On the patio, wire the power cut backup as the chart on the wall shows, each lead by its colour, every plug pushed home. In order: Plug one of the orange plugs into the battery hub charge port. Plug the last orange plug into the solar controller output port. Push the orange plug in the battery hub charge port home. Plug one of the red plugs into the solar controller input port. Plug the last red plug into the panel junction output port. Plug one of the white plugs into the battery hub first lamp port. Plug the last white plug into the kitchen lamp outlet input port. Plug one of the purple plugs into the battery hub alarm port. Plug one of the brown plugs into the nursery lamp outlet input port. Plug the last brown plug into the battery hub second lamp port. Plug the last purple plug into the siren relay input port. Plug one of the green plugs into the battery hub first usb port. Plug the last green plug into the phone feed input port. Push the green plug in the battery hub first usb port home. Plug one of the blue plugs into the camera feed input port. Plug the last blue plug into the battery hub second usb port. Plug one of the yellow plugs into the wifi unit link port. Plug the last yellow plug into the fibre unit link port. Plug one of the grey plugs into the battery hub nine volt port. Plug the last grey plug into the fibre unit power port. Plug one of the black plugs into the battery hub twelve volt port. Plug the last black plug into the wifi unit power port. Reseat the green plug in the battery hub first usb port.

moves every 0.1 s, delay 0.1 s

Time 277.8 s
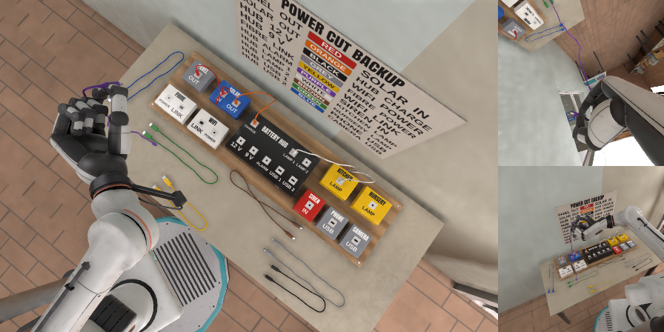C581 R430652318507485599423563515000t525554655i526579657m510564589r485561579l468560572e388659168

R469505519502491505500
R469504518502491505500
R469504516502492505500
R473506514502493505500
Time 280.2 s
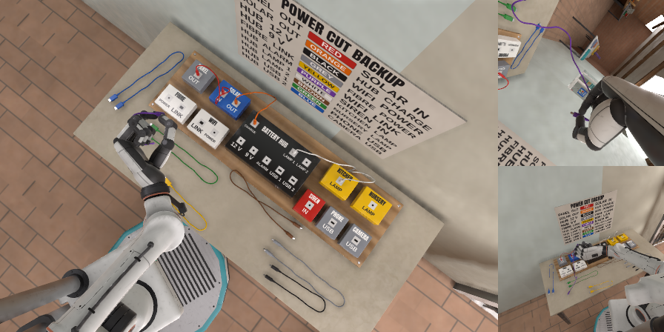C581 R442710320537502593408515536000t525553655i526578657m510564589r485561579l468560572e392658172

R525527492497509505500
R524528493496509505500
R523528493496508505500
R524528493497508505500
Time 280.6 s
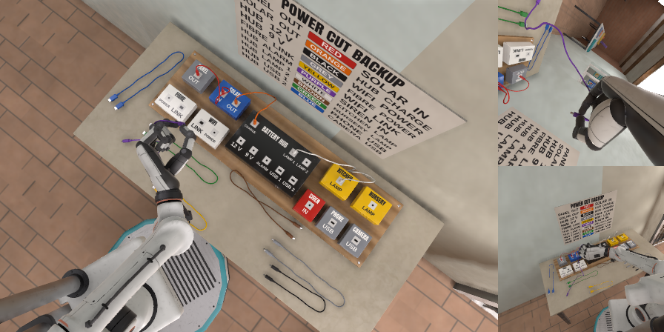C581 R453721317547510587412510547000t525553655i526578657m510564589r485561579l468560572e394657176

R526529494497509505500t501508496i502492496
R526528495497509505500t501509496
R525526495497508505500t500508496
R525525495497508504500t501509496
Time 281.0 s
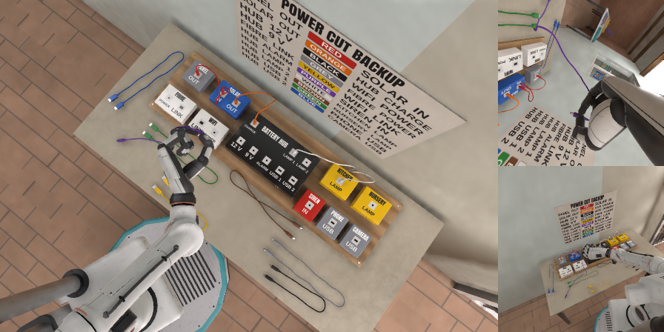C581 R465733314556517581418505556000t525553655i527578657m510564589r485561579l468560572e398657182

R526525496497509504500t501508496i501492496
R525524496497509504500i500493496
R526525495497509505500i501492496
R528525494497509504500t501509496
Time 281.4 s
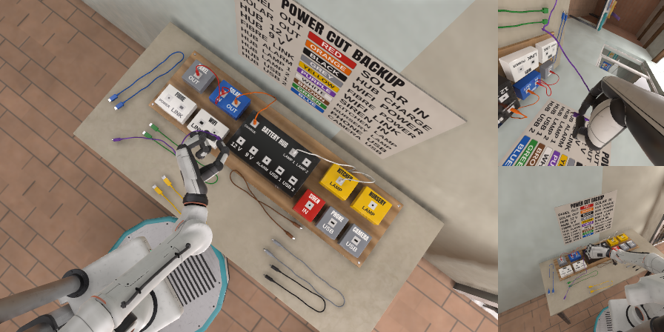C581 R476744312564525572425503566000t525553655i526578657m510564589r485561579l468560572e404657188

R529526494497509504500i502491495
R528525494497508504500
R528525494497508504500
R527525495498508503500
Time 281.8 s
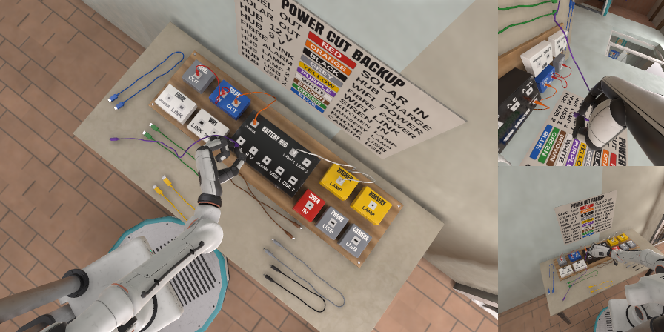C581 R489755309571532563433501574000t525553655i526578657m510564589r485561579l468560572e412658195

R526525496498508503500
R525525496497508503500
R524525496498507503500
R522527496498505502500
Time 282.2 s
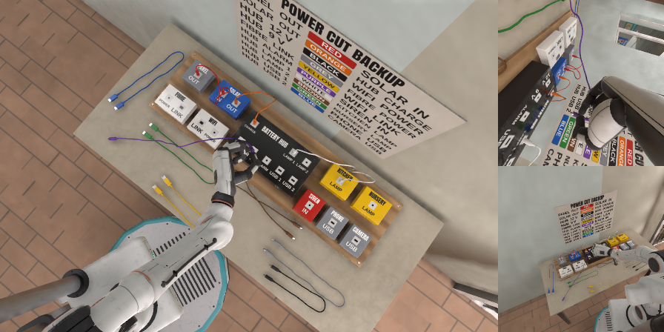C581 R501766307576538553442501582000t525553655i526578657m510564589r485561579l468560572e420660202

R521528497499504501500
R519528497
R516526498
R511520498i501492496
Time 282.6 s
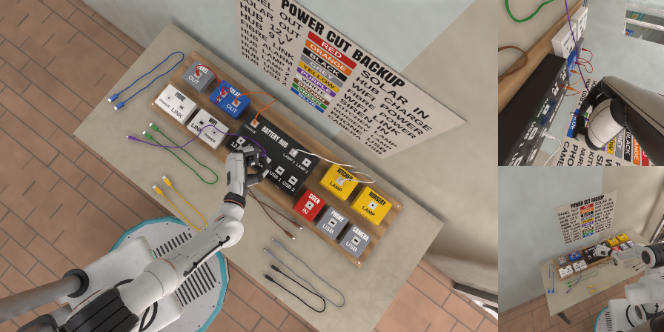C581 R510778306577540549446501584000t525553655i526578657m510564589r485561579l468560572e430665208

R507513498t500506497i501495497m500500499
R503507498t500505498i501496498
Rm500500501r500500501
Rl501499501
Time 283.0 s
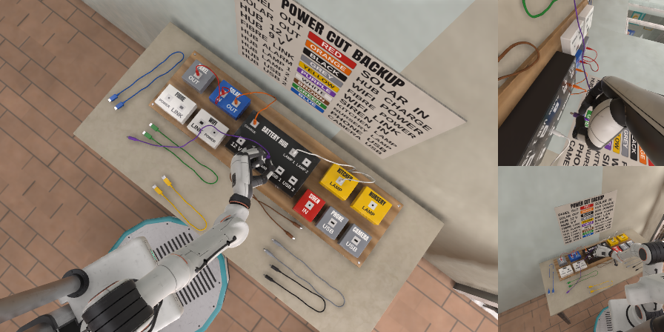C581 R513783305577540549446501584000t525553655i526579657m510564589r485561579l468560572e436668211

Rm500500502
hold
hold
R499503500
R499505500500501500500
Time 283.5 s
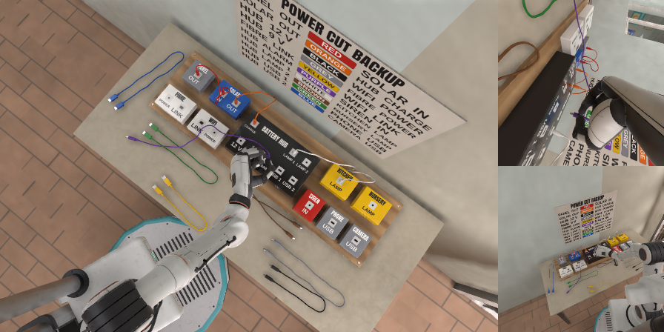C581 R513782305577540549446501584000t524553655i526579657m510564591r485561580l469559573e436668211

R500508500
R500511499
R500513499
R499514500500500501500
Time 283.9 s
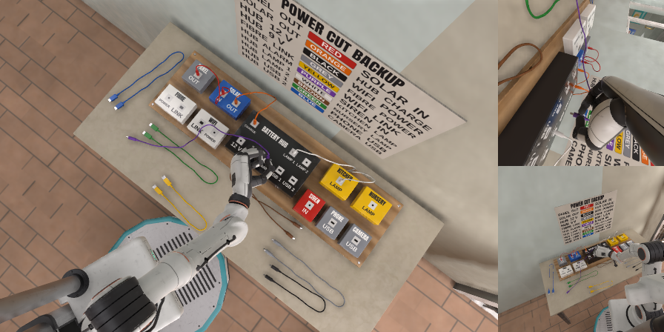C581 R513785305578540549447501585000t524553655i526579657m510564591r485561580l469559573e437669213

R499513500
R500511500
R500509500501500500500
R500506500
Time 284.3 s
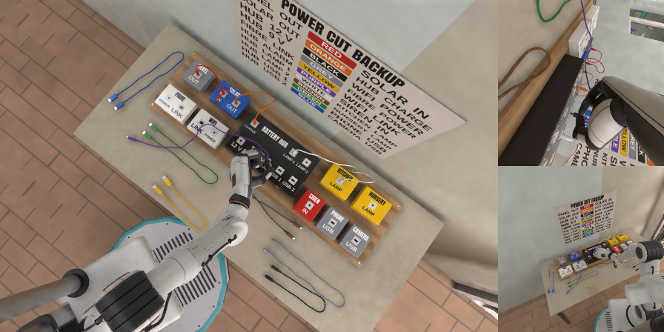C581 R512790305578540549447501585000t524553655i526579657m510564591r485561580l469559573e440672215

R500503499
hold
hold
hold
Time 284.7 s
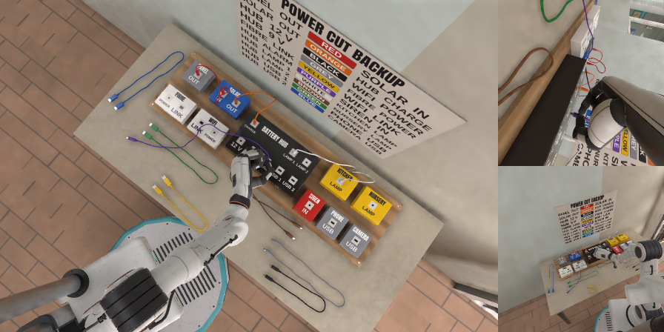C581 R513792305578540549447500585000t524553655i526579657m510564591r485561580l469559573e442673216

hold
R499502500
R499503499
R500503499
R500502499
R499502500
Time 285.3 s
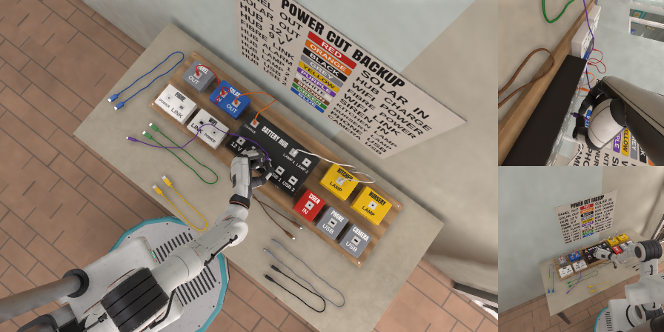C581 R513792305578540549447500585000t524553655i526579657m510564591r485561580l469559573e442673216

R499502500
R500503499
R500502499
hold
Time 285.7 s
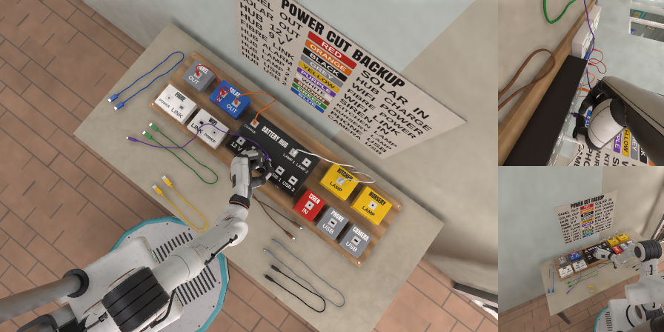C581 R512793305578540549447500585000t524553655i526579657m510564591r485561580l469559573e442673217

R499502500
hold
hold
R500503499
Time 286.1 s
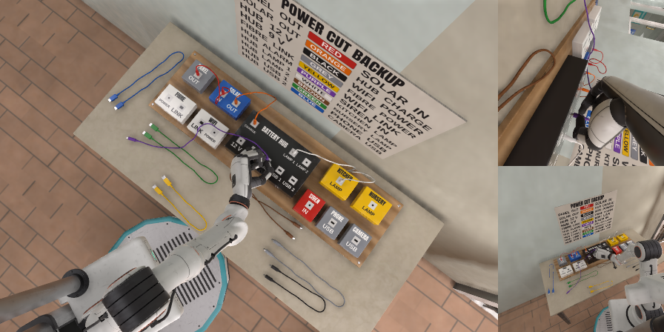C581 R512793305578540549447500585000t524554655i526579657m510564591r485561580l469559573e442673217

R500504499
Rt502506497i501495497
R500500500i500494497
Rm500500499r500500499
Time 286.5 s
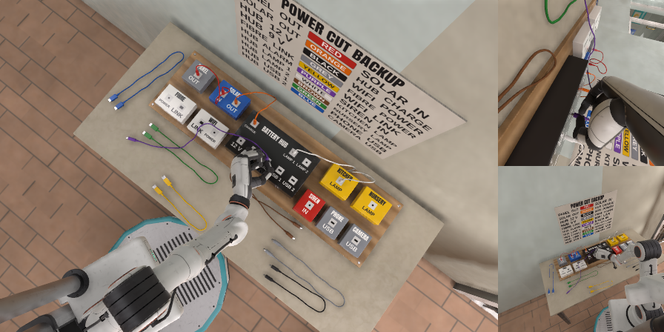C581 R512793305578540549447500585000t524554655i527579657m510564591r485561580l469559573e443673217

Rt502507497i501494497l501501499
hold
hold
hold
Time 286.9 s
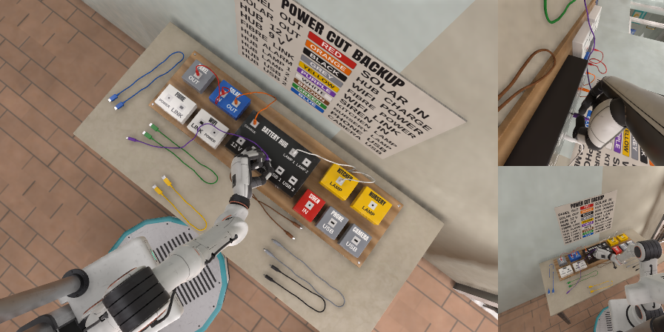C581 R512793305578540549447500585000t524554655i526579657m510564590r486561580l469560572e442673217

R499501499t501505498i500495498
R499503499r500500501l500499501
R500504499m500500501
R500504498i501495497
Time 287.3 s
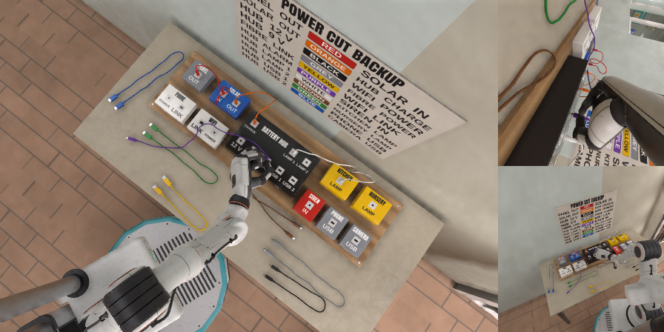C581 R512793305578540549447500585000t524553655i526579658m510564590r486561580l469559573e442673217

R500504498t502506497i501494496l501500500
Rt502507496i501493496m500500499r500500499
Rt502508496
R499504499t502509496i502492496r500501499l500501499
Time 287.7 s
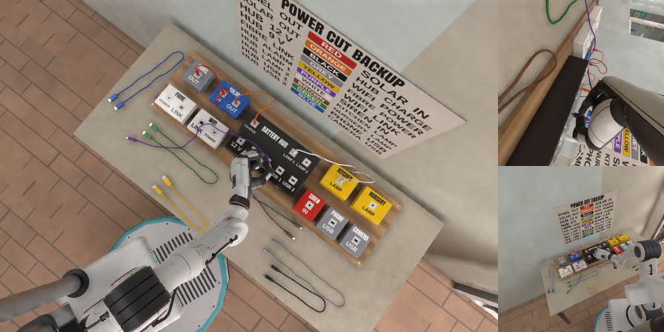C581 R512794305578540549447500585000t524554655i526579657m510564590r486561580l469559573e443674217

Ri502491495
hold
hold
hold
R500504499t502513494i502487493
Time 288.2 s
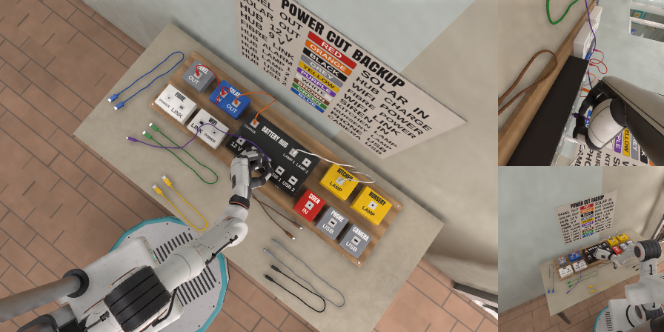C581 R512794305578540549447500585000t524554655i526579657m510564590r486561580l468560572e443674217

R500506499t503515492i503485491
Rt503516492
R500506499
R500506499i501484491
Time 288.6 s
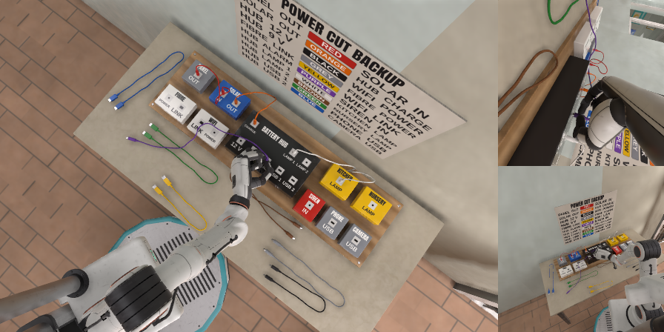C581 R512794305578540549447500585000t524554655i528579657m510564590r486561580l468560572e443674217

R500506499
R500505499
R500506499
hold
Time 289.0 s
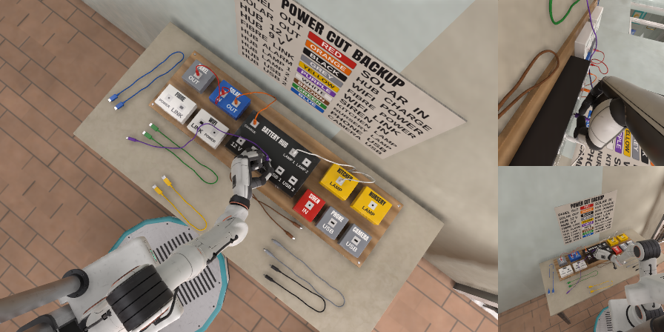C581 R512795305578540549447500585000t523554655i526579658m510564590r486561580l468560572e444674218

hold
R499506499
R499507499
hold
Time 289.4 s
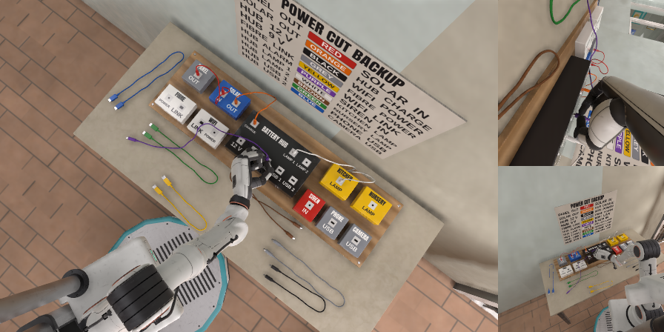C581 R512795305578539549447500585000t522555655i526579658m510564590r486561580l468560572e444675218

hold
Rt506515492
hold
hold
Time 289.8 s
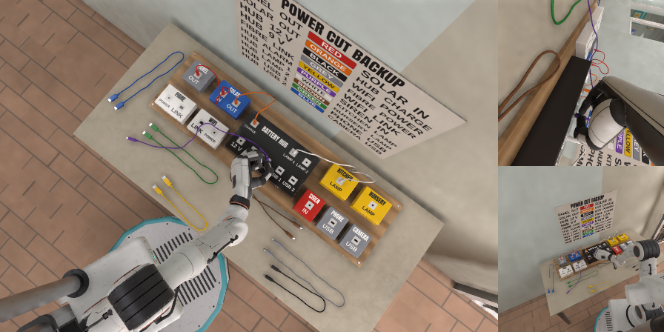C581 R512796305578540549447500585000t523554655i526579658m510564590r486561580l468560572e444675218

R500505499
R500506499
R499507499
R499507499
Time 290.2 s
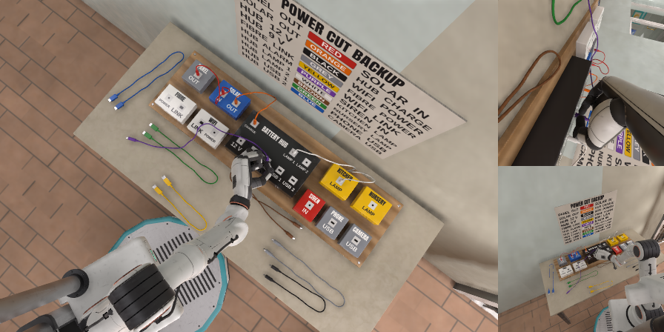C581 R512796305578540549447500585000t524554655i526579658m510564590r486561580l468560572e444675218

R499507499
hold
R499508499
hold
hold
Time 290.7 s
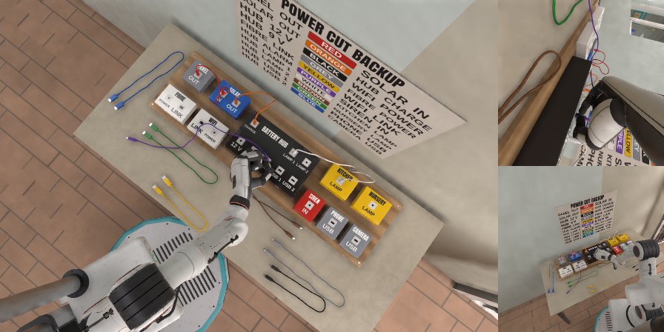C581 R512796305578539549447500585000t524554655i526579658m510564590r486561580l468560572e445675218

hold
R500501500500500500500t502508497i501492496
Rt501500500i500499500
Rt500499500i500501500
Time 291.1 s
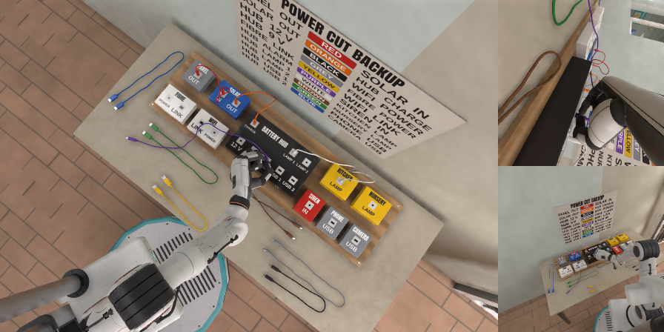C581 R512796305578540549447500585000t524554655i526579658m510564590r486561580l468560572e444675218

Rt500498500i500502500
Rt500498500i500503500
Rt500497500i500503500
Rt500491500i499508500m500499506r500497504l501497503
Ri499508499m500498510r500498504l500498504
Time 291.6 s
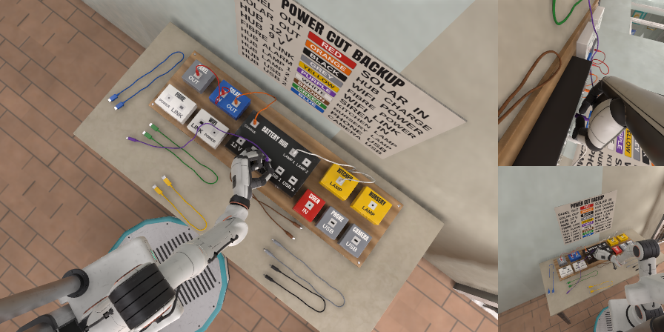C581 R512796305578539549447500585000t524551655i526582658m510564590r486561580l468560572e444675218

Rt500495500m499498511r500497509l501497508
Rm499500508r500499506l501499505
Rm499500505
Ri500499500m500500503r500500503l501500502
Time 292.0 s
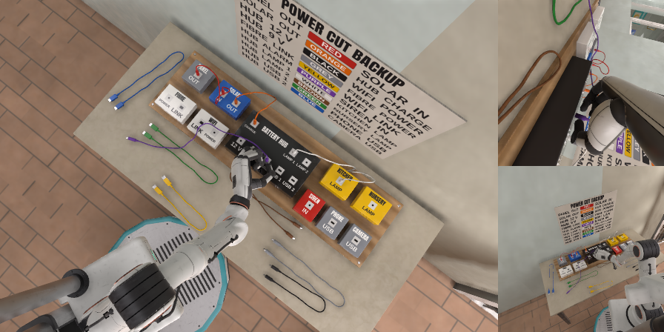C581 R512796305578539549447500585011t524544655i525590657m509561602r486558588l469556580e444675218

Ri500499500m500500502l500500502
R499503499r500500503l500500502
R498502498r500500503l500500503
R496499497r500499502
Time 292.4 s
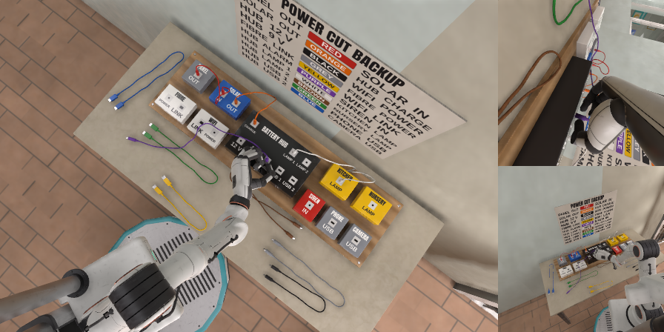C581 R512796305578539549447500585010t524544655i525590657m509561605r486558591l469556582e445675218

R495497497
R494498496l501499501
R492498494
R490496493
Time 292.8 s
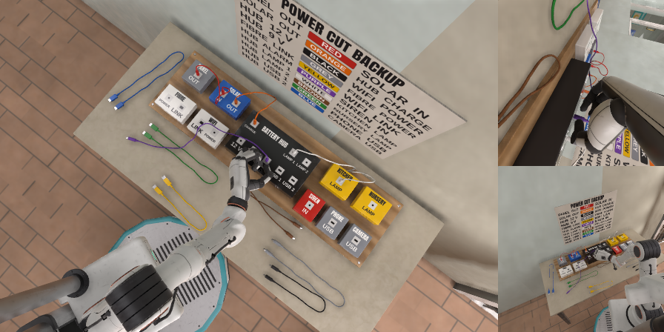C581 R510795304578539549447500585010t524544655i525590657m509561605r486557593l470556585e443674217

R489493493
R488491493499500501500
R490493494
R496497497500500500500
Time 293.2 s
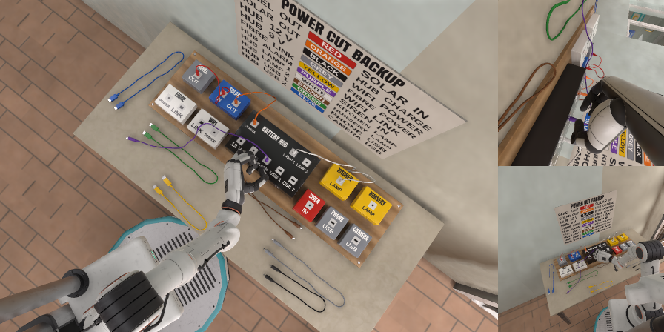C581 R506792301577540549447500585010t524544655i525590657m509561605r486557594l470555585e439670214

hold
hold
hold
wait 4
R499499495500499500500t500501499i500498499
